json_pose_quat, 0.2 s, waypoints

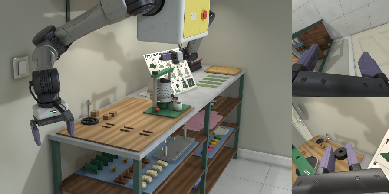R 346 -663 277, 73 68 -9, 68 -74 -3, 29. L 168 516 228, -3 -9 -100, 53 84 -9, 94. Base. Camera -572 1347 668, 44 -85 -28, -89 -46 2
{"right": {"position": [0.346, -0.663, 0.277], "rotation": [0.256, -0.692, -0.259, -0.623], "gripper": 0.029}, "left": {"position": [0.168, 0.516, 0.228], "rotation": [0.004, -0.279, -0.959, 0.046], "gripper": 0.094}, "base": [0.000, 0.000, 0.000]}

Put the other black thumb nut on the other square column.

{"right": {"position": [0.302, -0.652, 0.282], "rotation": [0.274, -0.660, -0.271, -0.644], "gripper": 0.019}}
